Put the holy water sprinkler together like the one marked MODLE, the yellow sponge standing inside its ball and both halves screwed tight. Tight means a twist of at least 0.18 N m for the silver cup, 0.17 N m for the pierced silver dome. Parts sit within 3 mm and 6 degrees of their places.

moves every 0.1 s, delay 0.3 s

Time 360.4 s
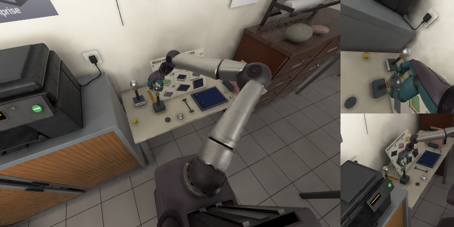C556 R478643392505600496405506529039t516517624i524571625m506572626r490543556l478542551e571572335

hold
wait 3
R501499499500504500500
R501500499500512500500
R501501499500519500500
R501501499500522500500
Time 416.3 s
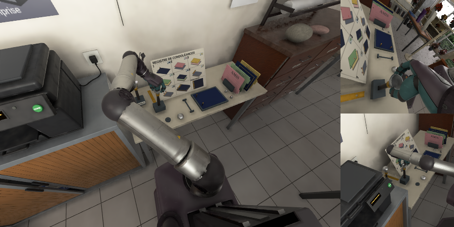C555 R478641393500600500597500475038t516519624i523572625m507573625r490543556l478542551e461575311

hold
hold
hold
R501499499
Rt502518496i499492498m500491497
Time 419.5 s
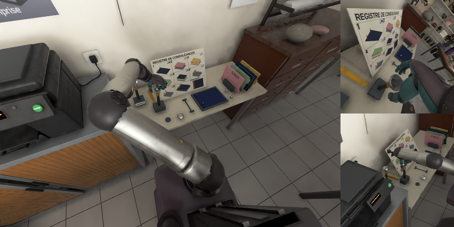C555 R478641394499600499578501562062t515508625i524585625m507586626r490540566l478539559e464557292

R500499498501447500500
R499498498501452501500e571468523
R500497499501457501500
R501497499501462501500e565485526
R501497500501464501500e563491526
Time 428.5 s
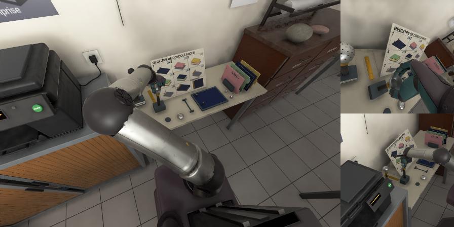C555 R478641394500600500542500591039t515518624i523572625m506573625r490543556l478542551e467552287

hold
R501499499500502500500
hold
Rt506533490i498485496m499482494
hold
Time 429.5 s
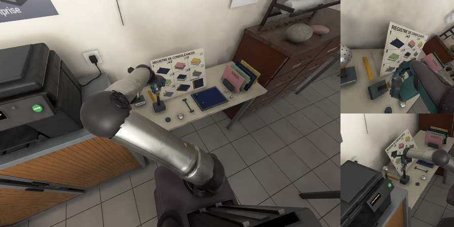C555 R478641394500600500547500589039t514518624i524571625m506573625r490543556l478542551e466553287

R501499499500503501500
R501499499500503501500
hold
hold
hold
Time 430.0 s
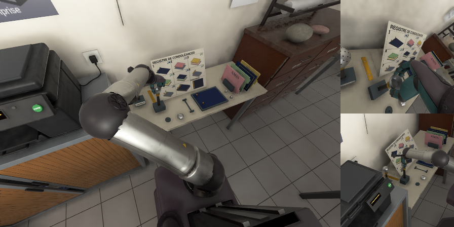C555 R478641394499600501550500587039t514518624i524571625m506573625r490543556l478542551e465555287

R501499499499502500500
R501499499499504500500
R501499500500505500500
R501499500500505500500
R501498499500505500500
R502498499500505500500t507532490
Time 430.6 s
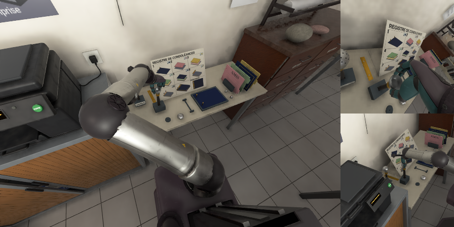C555 R478641394500600500553500585039t514518624i524571625m506573625r490543556l478542551e463556287

hold
hold
hold
hold
hold
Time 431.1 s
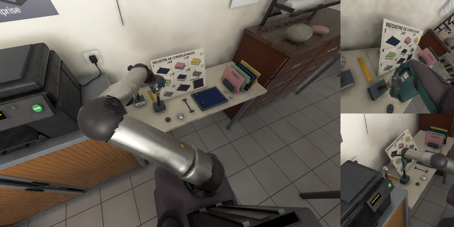C555 R478641394500600500557500582039t515518624i524572625m506573625r490543556l478542551e462558287

R502497499
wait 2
R502497499500502501500
hold
R502497499500503500500
R501497499500503500500
R501497499500504500500
Rt504533490m500482493
hold
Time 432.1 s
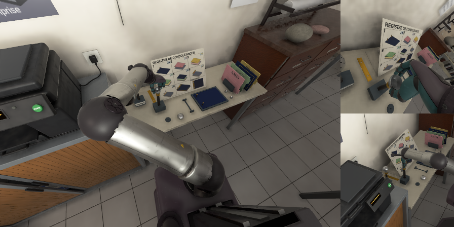C555 R478641394500600500559500581039t516518624i524572625m506573625r490543556l478542551e462558286

hold
R501497499500502500500
R501498499500503500500
R501498499500503500500
R502498499500503500500
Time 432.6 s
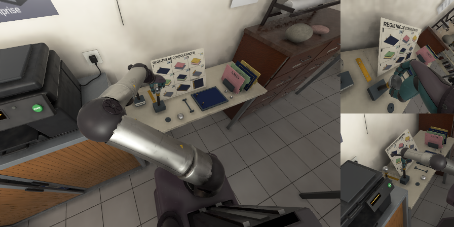C555 R478641394500600500561500579039t516518624i524572625m507573625r490543556l478542551e461559286

R502498499500503500500
R501498499500504500500
hold
hold
hold
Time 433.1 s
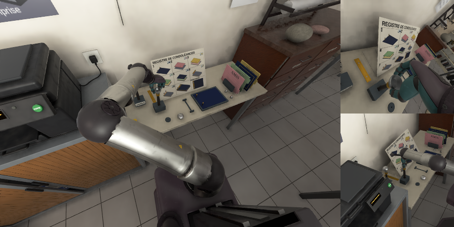C555 R478641394500600500564500577039t515518624i524571625m507573625r490543556l478542551e460560287

hold
R502498499500502501500
hold
R502498499500503500500t507532490i497484495
R501498498500503500500
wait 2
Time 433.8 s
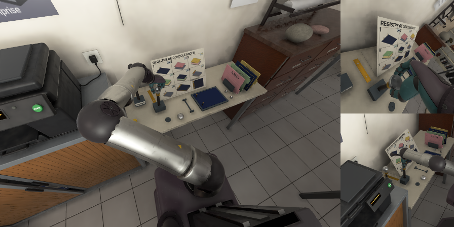C555 R478641394499600500566500575039t514518624i524571625m507573625r490543556l478542551e460561287

hold
Rt503517497i499492498m499490497
Rt499500500i500499500m500499500
Rt500498500i500502500m500502500
Rt500496500i500504500m500504500
Rt501492500i499511500m500510500r500499502l500499501
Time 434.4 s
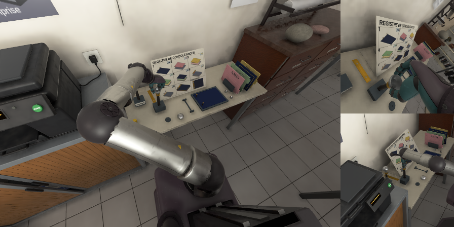C555 R478641394500600500567500574040t515518624i524572625m507574625r490543556l478542551e459561287

Rt501490500i499513500m500511500r500500504l501497503
Rt500495500i500508500m499507500r500499504l501498505
Rt500499500m499502500r501497504l501499503
Rt500502500r500498504l500500502
Rr500499505l500500502
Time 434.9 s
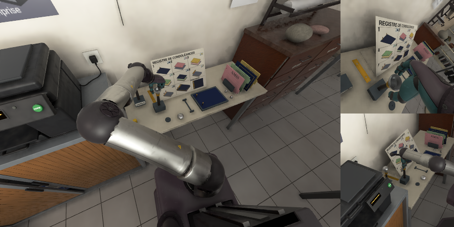C555 R478641394500600501567500574062t515507624i523585625m507585626r490542559l478539553e459561287

hold
Rl501500502
Rr500500501l501500502
hold
Rl500500502
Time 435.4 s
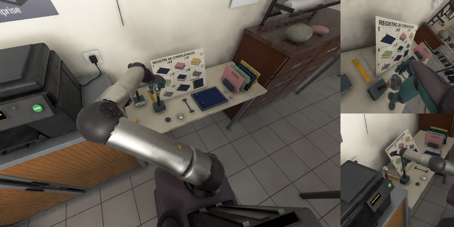C555 R478641394500600500568500574062t515508624i524585625m506585626r490540566l479539558e459561287

Rl500500501
hold
R501500500
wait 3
R501495499500498500500
R501490500500496500500
R502484500500492500500
R501480499500488500500
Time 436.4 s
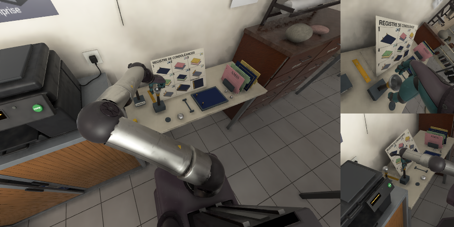C555 R478641394500600500567500574062t515508624i524585625m506585626r490540566l479539559e459561287

R496478494500485500500
R489478489500482500500
R482484484500481500500
R477491481500480501500
R475497479500480500500
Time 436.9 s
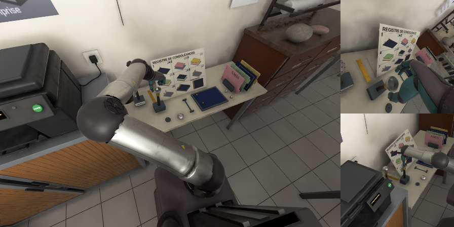C555 R477634393500600500555500584062t515508624i524585625m506585626r490540566l479539559e466553283

R475499478500480500500
R475500478500480500500
R476501478500480501500
R475501477500480501500
R475501476500481501500
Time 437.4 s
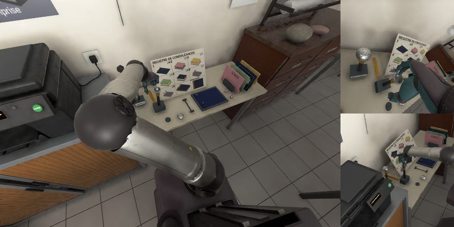C555 R466631385500600500527500596062t515508624i524585625m506585626r490540566l479539559e473544276

R475501477500481500500
R475500479500480500500
R475501479500480500500
R475502479500480501500
R475507478500480500500
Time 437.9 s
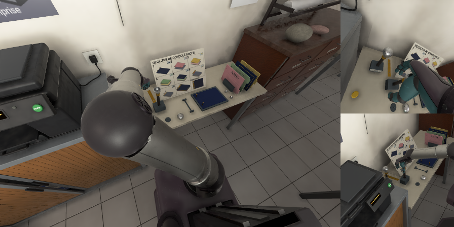C555 R455631375500600500497500600062t515508624i524585625m506585626r490540566l479539559e482538273

R477512479500480500500
R481518482500480500500
R485523485499480501500
R490528491499481501500
R494531495500481501500
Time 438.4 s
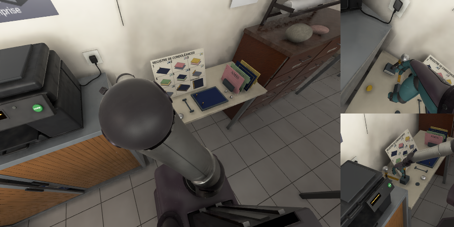C555 R443635366500600500466500594062t515508624i524585625m506585626r490540566l479539559e489534276

R497532499500480501500
R499532499500480501500
R499532500500480501500
R499532499500480501500
R499532499500480501500
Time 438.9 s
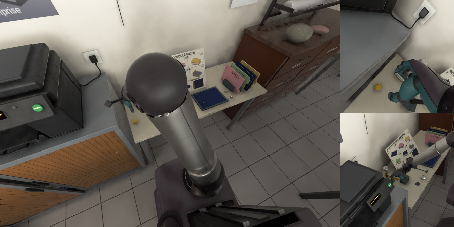C555 R439648364500600499439501580062t515508624i524585625m506585626r490540566l479539559e497535296

R499532499500481501500
R500533499500481501500
R499533499500481501500
R500530499500482501500
R500526499500484501500
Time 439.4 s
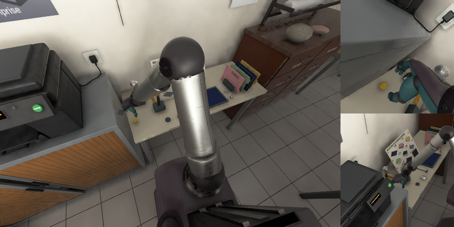C555 R438663363500600500418501558062t515508624i524585625m506585626r490540566l479539559e508544320

R500519499500488501500
R501514499500492500500
R501507500500496500500
hold
hold
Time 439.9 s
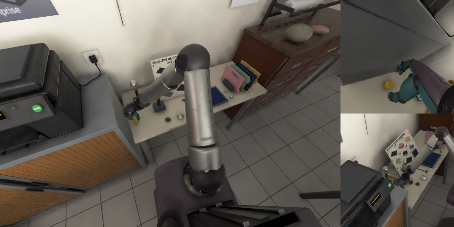C555 R437675363500600500407500536062t515508624i524585625m506585626r490540566l479539559e516556335

R501500499
hold
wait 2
Rt500505500i500495500m500495500
R501500499
R501501498t500505500i500495500m500495500
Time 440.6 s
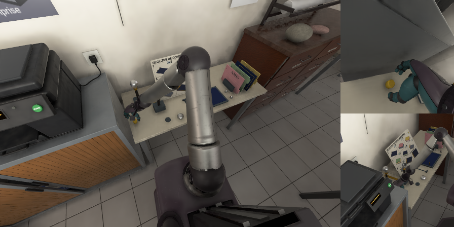C555 R437676363500600500406500534062t515508624i524585625m506585626r490540566l479539559e517557336

R501502498t500504500i500495500m500495500
R501503498t500504500i500495500m500495500
R501504499t500504500
R501505499t500508499i499496500m500496499r500500499l500500499
R502506500t500502500i500499500m500498500r500500501l501500500
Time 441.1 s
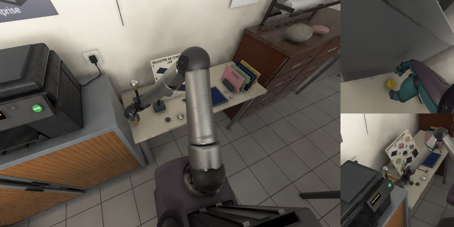C555 R437677363500600500406500534047t515515624i524577625m506577626r490540566l479539559e516557336

R502506499m500501500r500500501
R501506500l500500501
R501506499t500498500i500501500m500501500
R501506499r500500499
R502506499
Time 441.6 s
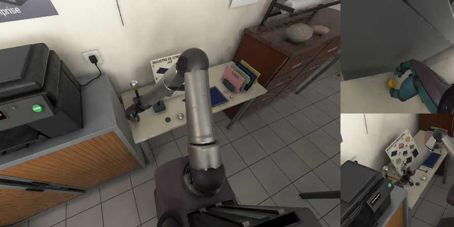C555 R438680363500600500406500534041t515519624i524575625m506576625r490540567l479539560e516559338

R502504499
R501502500
R501501499
hold
hold
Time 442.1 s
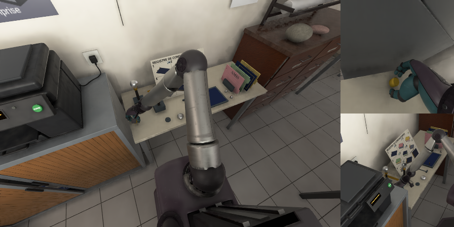C555 R438683363500600500406500534043t515518624i524576625m506576625r490540566l478539560e516561339

hold
Rt500505500i500495500m500495500
hold
Rt500505500i500495500m500495500
Rt500504500i500495500m500495500
Rt500504500i500495500m500495500
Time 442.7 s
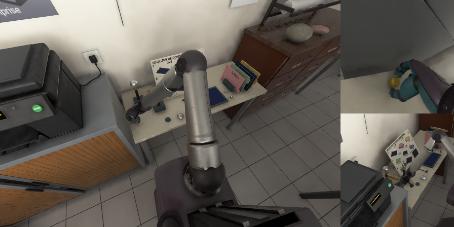C555 R438683363500600500406500534036t515521624i524572625m506572625r490540566l478539560e516561339

Rt500504500i500495500m500495500
Rt500504500i500495500m500495500
Rt500504500i500495500m500495500
Rt499500500i500495500m500499500
Ri500495500
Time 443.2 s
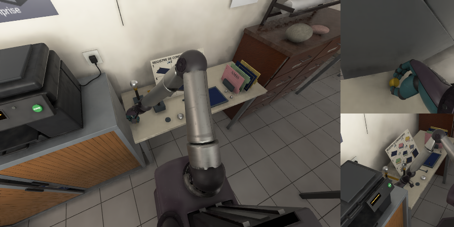C555 R438683363500600500406500534023t516526624i524565625m506565626r490540566l478539560e516561339

Rt500504499i500499500m500497499
Rt501510498i499499499m500495498r500500498l501500498
Rt501508499m500496499r500500497l501500497
Ri499498499r500500497
Ri500497499r500500497l500500497
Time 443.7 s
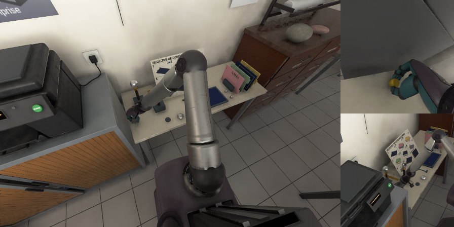C555 R438683363500600500406500534021t515527624i524562626m506563626r490540565l479539559e516561339

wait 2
Rm500496498r500501498l500501499
Rl500501499
Rt501507498l500501499
Rm500496499r500501499l500501499
hold
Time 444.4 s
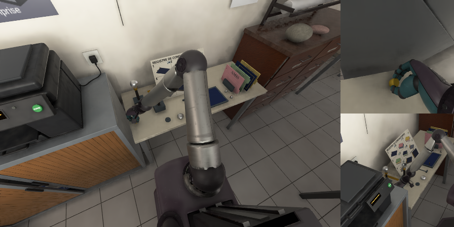C555 R438683363500600500406500534020t515527625i524562625m506563626r490540560l478540555e516561339

Rr500501499
Ri499497499m500495498l501500499
Rt500508498
Rr500500499
hold
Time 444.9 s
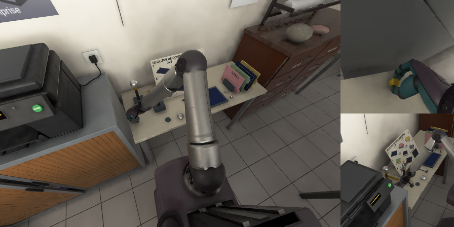C555 R438683363500600500406500534020t516527624i524562625m506564626r490542559l478541554e516561339

hold
R501497500
R501494499
R501490499
R502487499
R503481500
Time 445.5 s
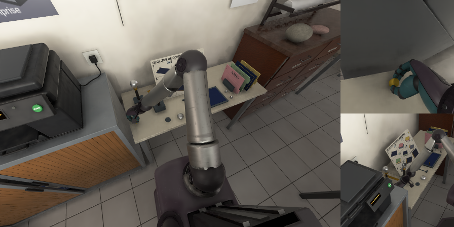C555 R438682363500600500406500534020t516527624i524562625m507563626r490542558l479541553e516561339

R503475500
R504467501500499500500
R505462501
R505458501
R505457500e510474475
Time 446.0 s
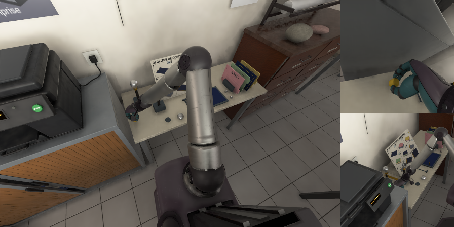C555 R438674363500600500406500534020t516527624i524562625m507563626r490542558l479541553e518555334

R505457500
R505457500
R506457501
R507458502
R508458503
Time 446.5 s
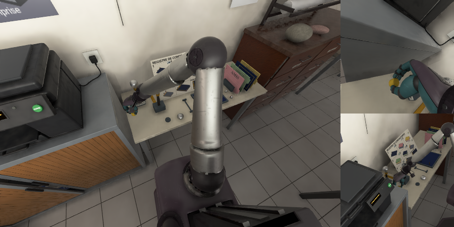C555 R440655363500600500406500533020t516527624i524562625m507563626r490542558l479541553e523544323

R509458505
R512460508
R515463511
R521470515
R525476519
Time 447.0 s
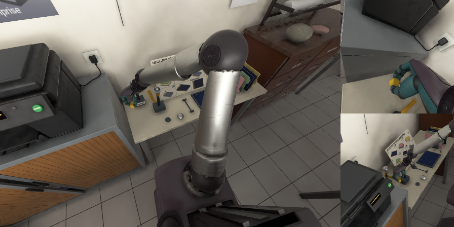C555 R444637365500600500406500533020t516527624i524562625m507563626r490542558l479541553e528536313

R530484523
R531490525
R531495527
R531498528
R531499527
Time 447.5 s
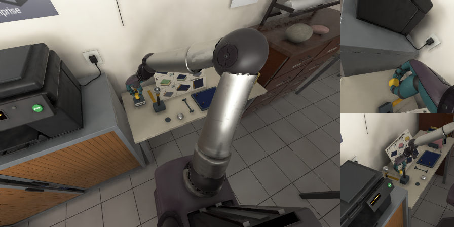C555 R454627374500600500406500533020t516527624i524562625m507563626r490542558l479541553e535535310

R532500526
R531499526
R530500526
R527504523
R523508518
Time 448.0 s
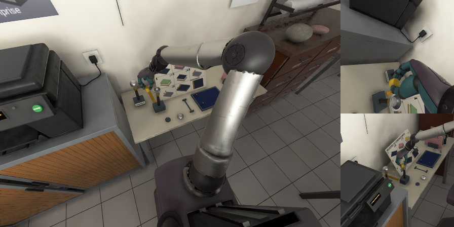C555 R468627386500600500406500533020t516527624i524562625m507563626r490542558l479541553e541538315

R516512511
R509512505
R504508501
Rt499508498r499501499l500501499
hold
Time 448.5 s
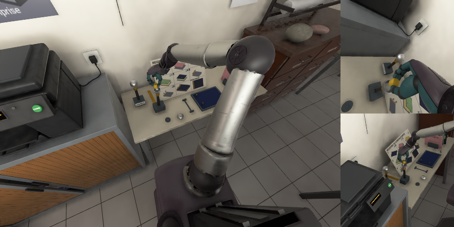C556 R478634393500600499405500531020t516527624i524562625m507563626r490542558l479541553e549546320

hold
R501500499
R501500498
R502501498
R502501498
R502502498
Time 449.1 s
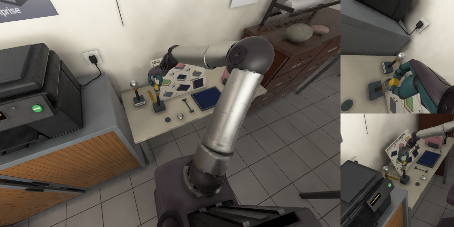C555 R477631394500600500406500533020t515527624i524562625m507563626r490543557l478542552e546543319

R502503498
R502504498
R502504498
R502504498
R502504498
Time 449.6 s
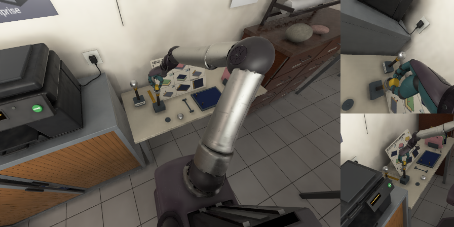C555 R477632393500600500406500533020t515527624i524562625m507563626r490543557l478542552e546543319

R501505498
R500505499
R500505499
R500504499
R501503499
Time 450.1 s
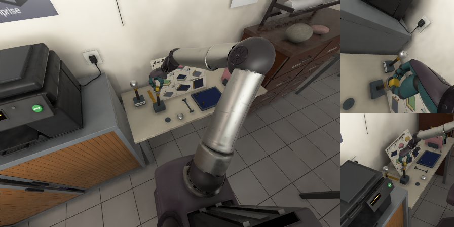C555 R478635393500600500406500533020t515527624i524562625m507563626r490543557l478542552e547543320

hold
hold
R501500499
hold
hold
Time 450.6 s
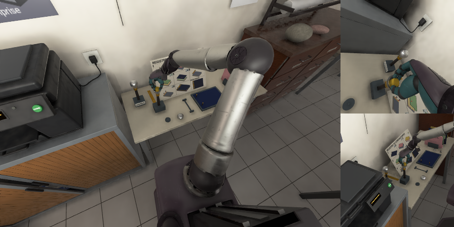C555 R478636393500600500406500533020t515527624i524562625m507563626r490543557l478542552e547544321

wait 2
R500499499
R499499500
Rt501508499i500497500m499494498
R498499500
hold
R498500499
hold
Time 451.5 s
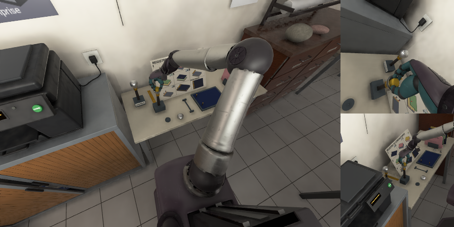C555 R478637393500600500406500533020t516527625i524562626m506563625r490543557l478542552e547544321

hold
hold
Rt500506498i500498499m500497498
Rt500502500i500499500m500499500
Rt500499500i500501500m500501500
Rt500497500i500503500m500503500
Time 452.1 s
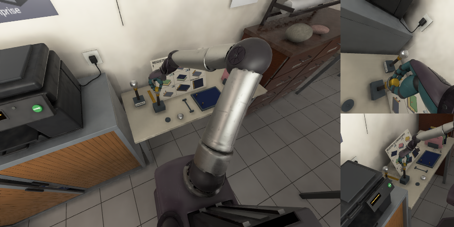C555 R477637393500600500406500533020t516527625i524562626m506563625r490543557l478542552e546544321

Rt500495500i500505500m500505500
Rt500493500i500510500m500509500r500500502l500499502
Rt500497500m500506500r501497504l501497503
Rl500499503
Ri500501500r500499503
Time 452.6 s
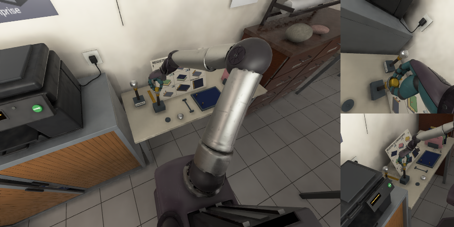C555 R477637393500600500406500533031t516522625i524567626m506569626r490542558l478541552e546544321

Rt499501500r500500502l500500502
Rr500500502
Rr500500502l500500502
Rr500500502l500500502
Rr500500502
Rr500500502
Rl501500501
R500498499t500495500i500505500m501505500
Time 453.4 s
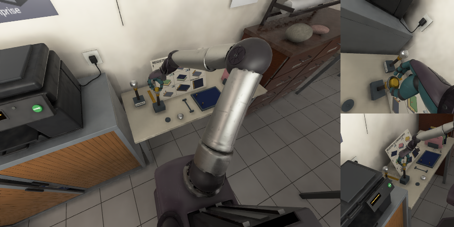C555 R477637393500600500406500533036t515521625i524572626m506572626r490540565l478540558e546544321

R500494499t500483500i500517500m501517500
R500489499t500483500i500517500m500517500
R502482498t500488499
R506479497
R517482492
R527489487
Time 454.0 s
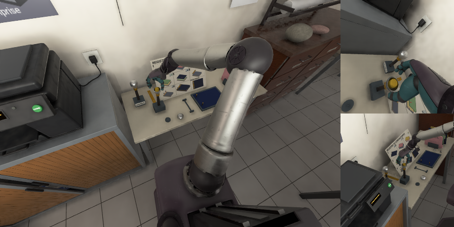C555 R477634393500600500406500533069t515505625i524589626m506589626r490540566l479540559e546543320

R534498482
R536504481
R536509482
R536510482
R536510482500499500500
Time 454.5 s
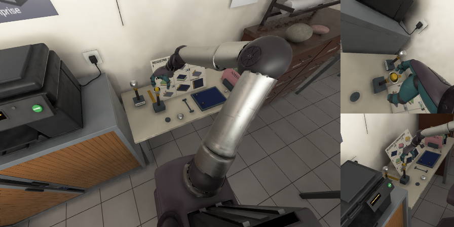C555 R488630388500600500406500533071t515504624i524590626m506590626r490540566l479540559e551539311

R536509482
R536511482
R535513483500500500500
R532518484
R528524487
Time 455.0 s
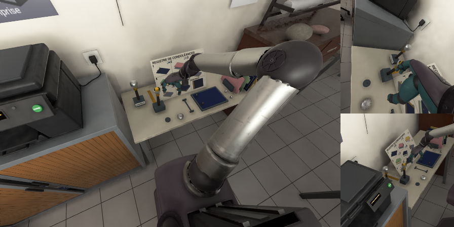C556 R505638380500600500405500530071t515504624i524590626m506590626r490540566l479540559e563541305

R521531490
R514535493
R508538497
R503539498
R500540499
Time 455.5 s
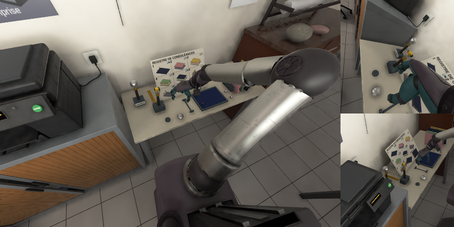C556 R517649375500600500405500530071t515504624i524590626m506590626r490540566l479540559e571545305

R500540500
R499541500
R499541500501500500500
R500537499
R502531498
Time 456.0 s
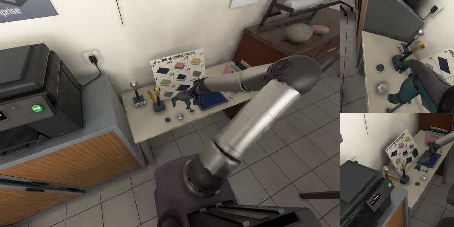C556 R518667375500600500405500530071t515504624i524590626m506590626r490540566l479540559e577555315

R502523499
R502517499
R501510500
R500504499
hold
